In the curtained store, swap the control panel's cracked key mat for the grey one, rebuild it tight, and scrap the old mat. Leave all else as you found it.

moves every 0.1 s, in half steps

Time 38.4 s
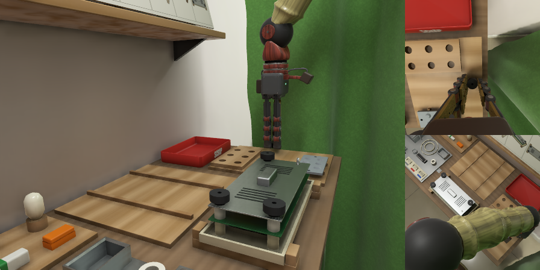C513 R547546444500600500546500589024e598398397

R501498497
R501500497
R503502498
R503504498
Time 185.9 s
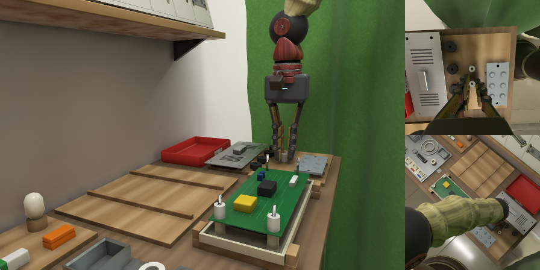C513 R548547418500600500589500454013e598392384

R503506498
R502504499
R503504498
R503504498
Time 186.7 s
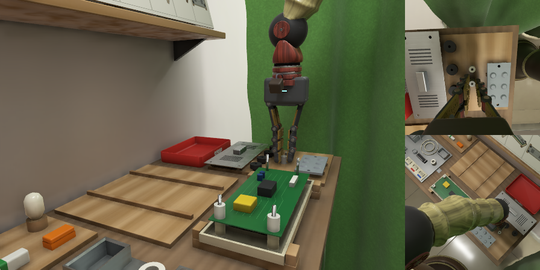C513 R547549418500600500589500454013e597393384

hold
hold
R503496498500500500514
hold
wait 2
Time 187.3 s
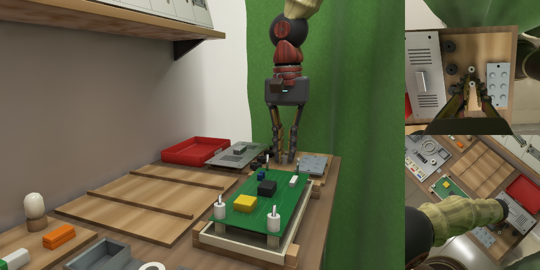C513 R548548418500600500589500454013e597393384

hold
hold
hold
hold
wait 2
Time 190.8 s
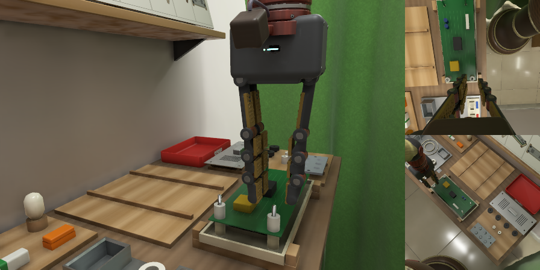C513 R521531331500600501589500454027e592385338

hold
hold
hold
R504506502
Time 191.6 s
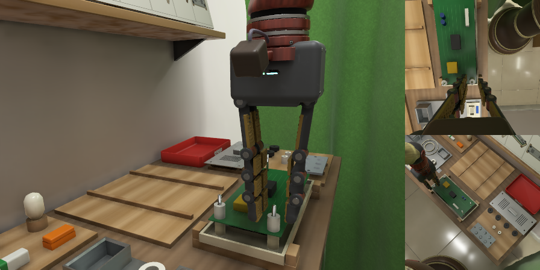C513 R521538331500600500589500455027e589388337

R502520503
R503508501
hold
hold
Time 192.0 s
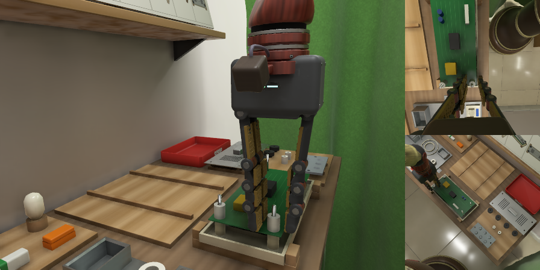C513 R521540331500600500589500455027e587390337

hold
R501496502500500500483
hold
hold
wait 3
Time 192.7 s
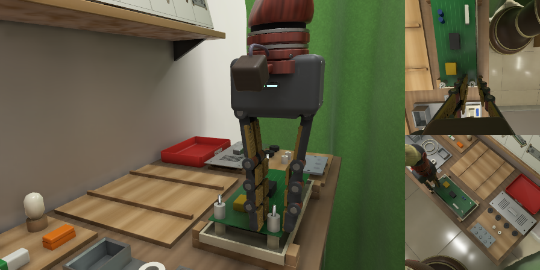C513 R521540331500600500589500455020e587390337

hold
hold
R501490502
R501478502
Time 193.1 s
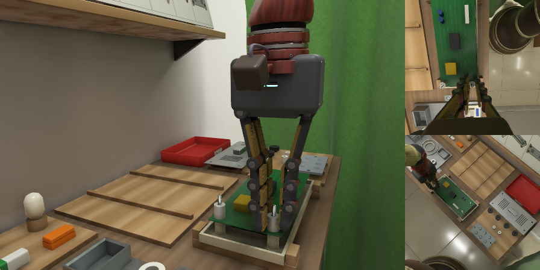C513 R521540331500600500589500455013e588389338

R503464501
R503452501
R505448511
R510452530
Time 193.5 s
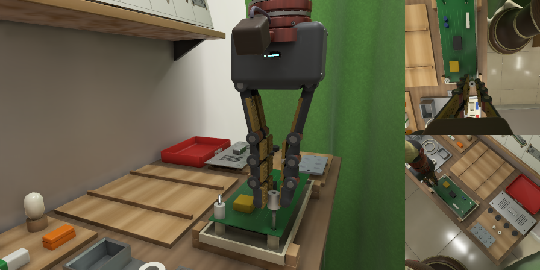C513 R521531332499600500589501455013e592385338

R517464556
R524478585
R530490602
R533494610
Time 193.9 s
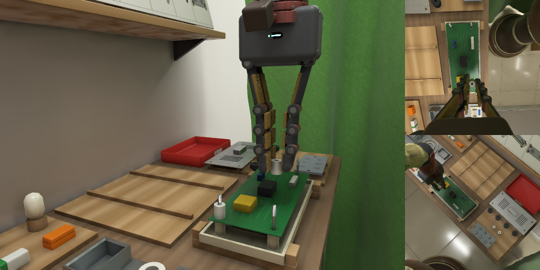C513 R525527347500600499589500455013e597381346

R533496610
R535498609502502499500
R534498607
R534498607
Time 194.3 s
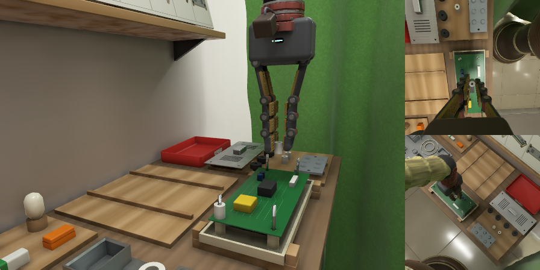C513 R532526369500600499589500454013e601379356

R532498608
R532500608
R534502607
R534504607
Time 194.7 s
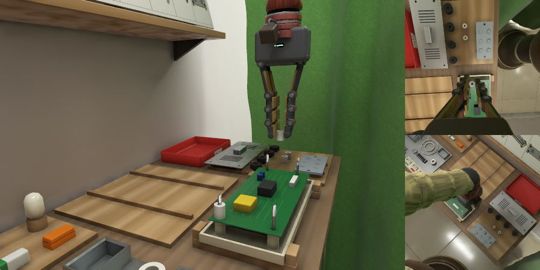C513 R538527391500600499589500454013e603380366

R531522596
R526546581
R518568557
R511576531503500501500
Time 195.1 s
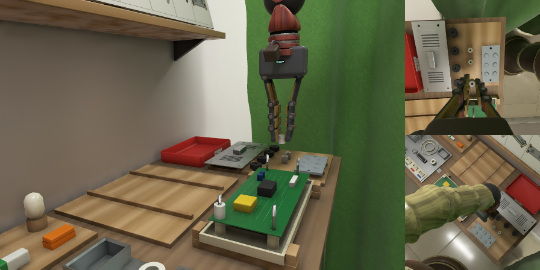C513 R543535409501600499589499454013e601385376

R505566511
R504546500
R502524496
hold
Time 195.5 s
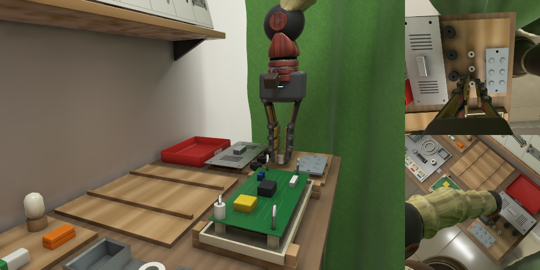C513 R543546410500600500589500454013e596391379

hold
hold
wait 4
R503498498
R503500498
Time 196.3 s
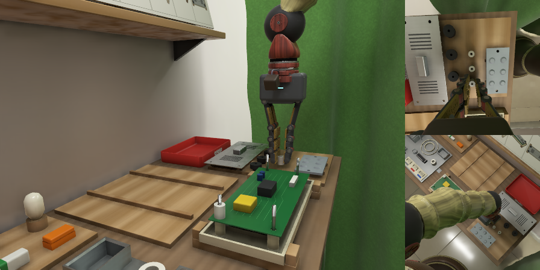C513 R543546410500600500589500454013e596392379

R503504498
R502506499
R502506499
R502504499
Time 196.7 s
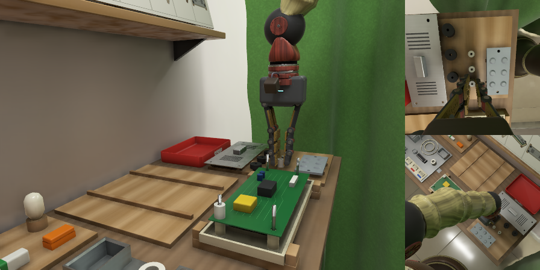C513 R543548410500600500589500454013e595393380

R503502498
R503502498
R502496499
R503496498
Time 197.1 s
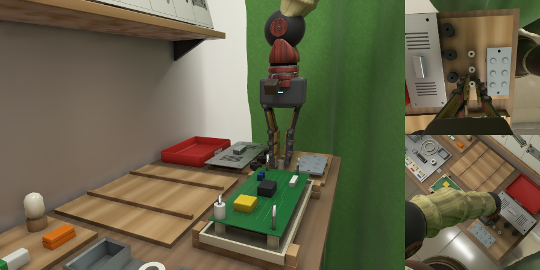C513 R543548410500600500589500454013e595393380

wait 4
R502496499500500500514
hold
hold
hold
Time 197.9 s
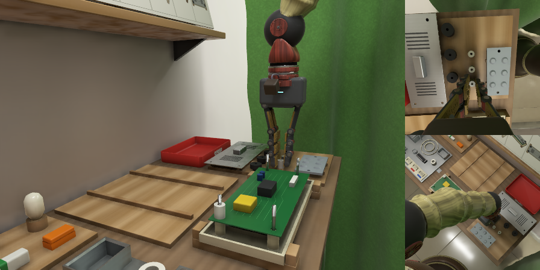C513 R543548410500600500589500454013e595393380

hold
hold
hold
hold
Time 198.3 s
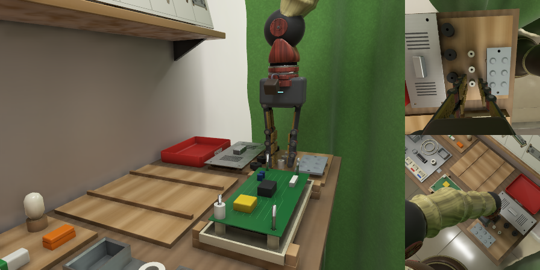C513 R543548410500600500589500454027e595393380

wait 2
R503482498
R502464496
R498434494
R494414487
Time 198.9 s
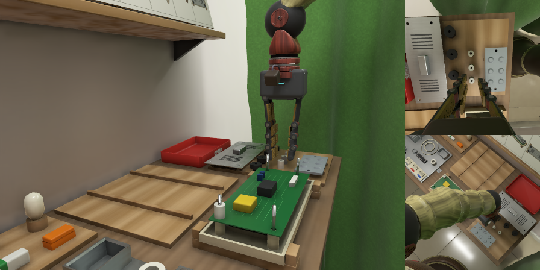C513 R543542409500600500589500454027e598389378

R483410466
R472424442
R456450417
R447476403
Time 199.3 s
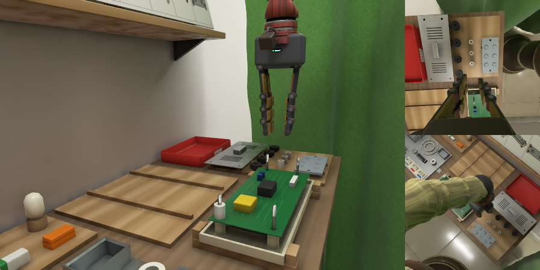C513 R538527399500600501589501454027e602381369

R444494396
R445498397
R447496396
R446496394
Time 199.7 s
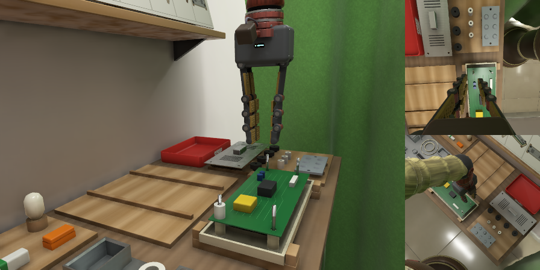C513 R526527378501600501589500454027e597382359

R446496394
R444498396
R444498396
R445500397
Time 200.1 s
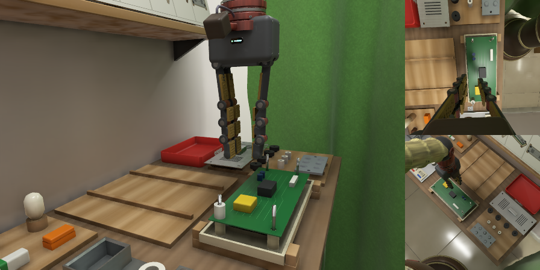C513 R514526356501600501589500454027e590385350

R451506406
R459514422
R475520450498498501500
R488518474
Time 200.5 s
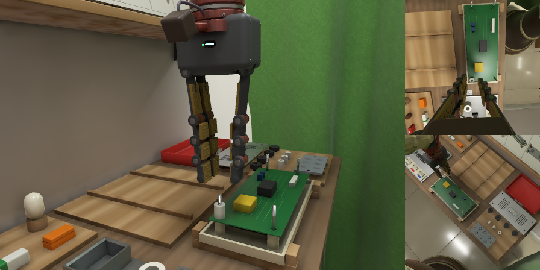C513 R506529340501600501589500454027e584390342

R497510492
hold
hold
hold
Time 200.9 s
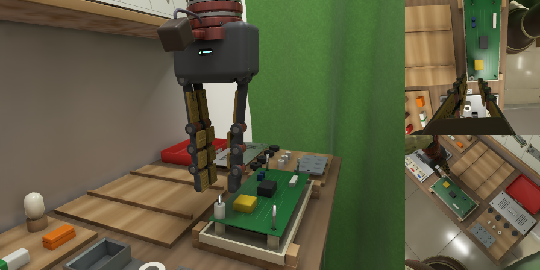C513 R505531339500600500589500454027e583391342

hold
R501498502
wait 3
R503508501
R504518502
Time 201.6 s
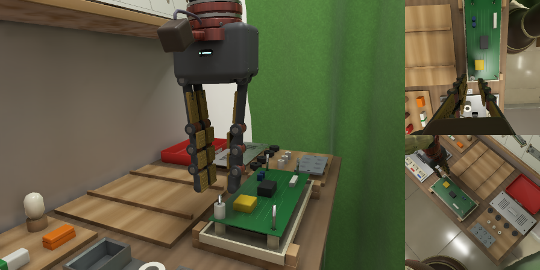C513 R505531339500600500589500454027e583391342

R504530502
R501534502
R503532501
R502522499
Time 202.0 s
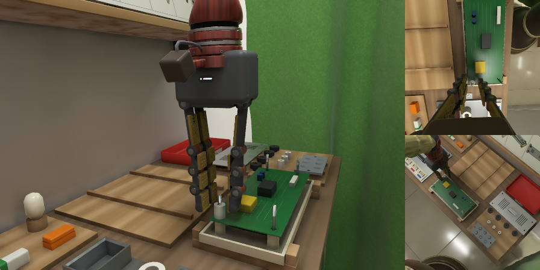C513 R505538339500600500589500454027e579395342

hold
hold
R501496502
hold
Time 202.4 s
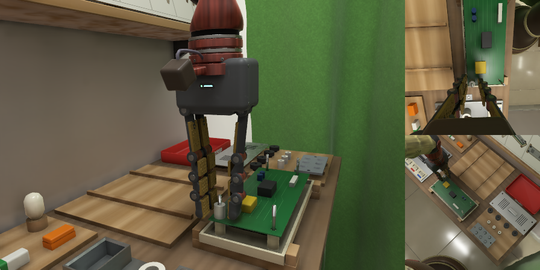C513 R505540339500600500589500454027e579396342

R501498502500502500483
hold
hold
hold
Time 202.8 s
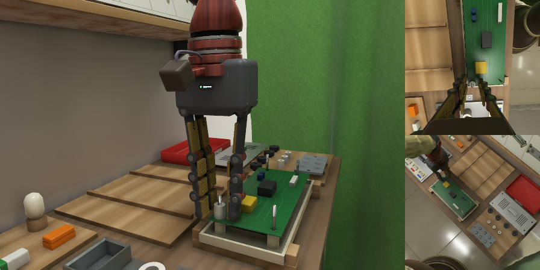C513 R505540339500600500589500454025e579396342

hold
hold
hold
hold
R503494501
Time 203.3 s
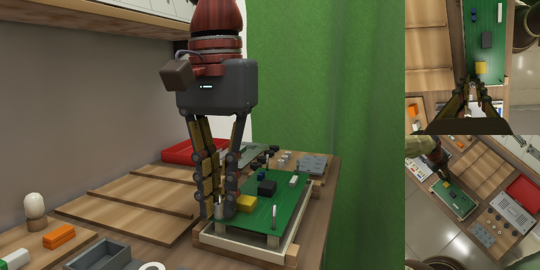C513 R505540339500600500589500454013e579396342

R503484501
R503470501
R500454500
R504448502
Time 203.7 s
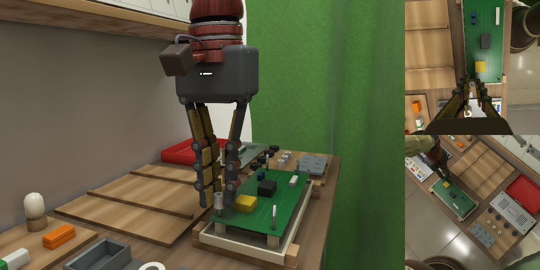C513 R505535339500600500589500454013e581393342

R512450518
R523458540
R538472566
R549484587
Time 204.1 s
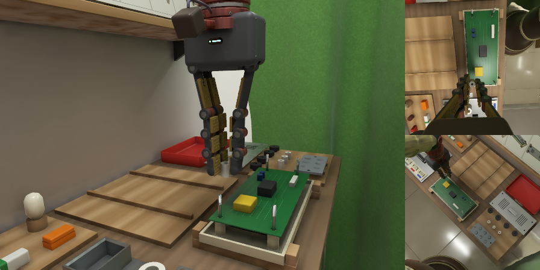C513 R509527347500600500589500454013e587387346

R557494599
R558496601
R556496597
R556496597
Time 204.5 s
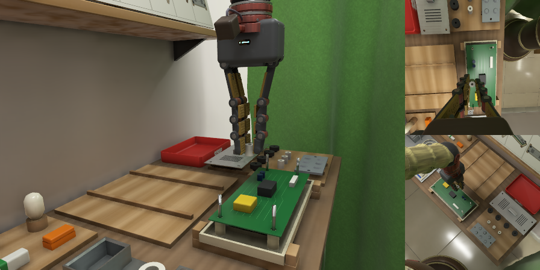C513 R520526367500600499589500454013e594383355

R556498597
R556498597
R556502597
R555510596
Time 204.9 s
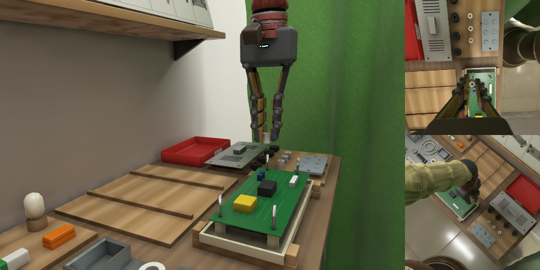C513 R531527387500600499589500454013e600382364

R548532581
R539556563
R525574539
R512574518
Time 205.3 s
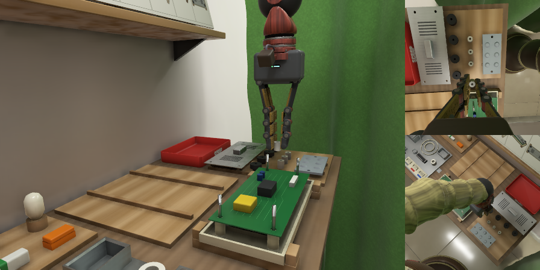C513 R539537401500600499589499454013e598387373

R505556504
R503534498
R502512499
hold
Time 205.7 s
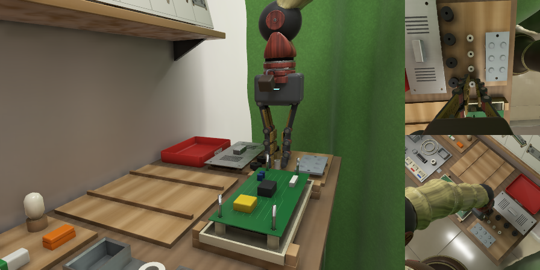C513 R540546402501600500589500454013e594392375

hold
hold
hold
hold
R502496496
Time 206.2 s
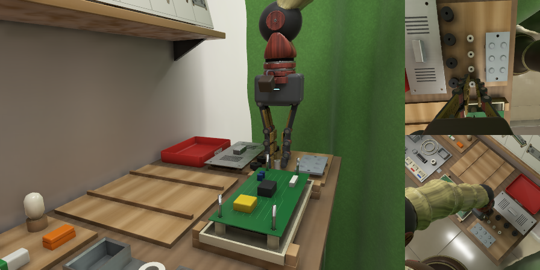C513 R539546402500600500589500454013e594392375

hold
hold
hold
R502498499
R502500499
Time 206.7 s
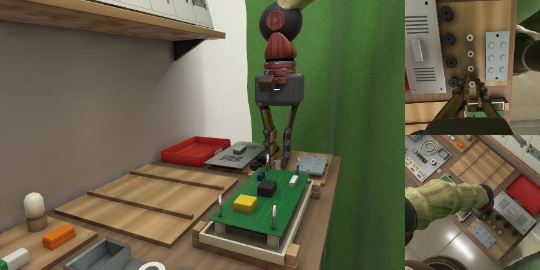C513 R539546402500600500589500454013e594392375

R502504499
R502506499
R502506499
R503504498
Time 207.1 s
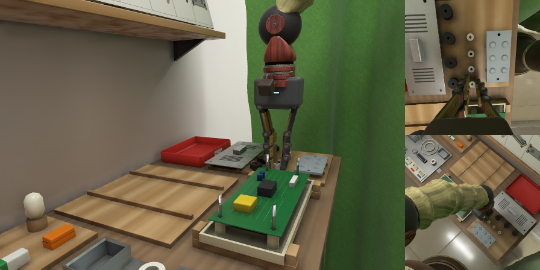C513 R539548402500600500589500454013e593393375

R503502498
R503502498
R502504499
R502496499
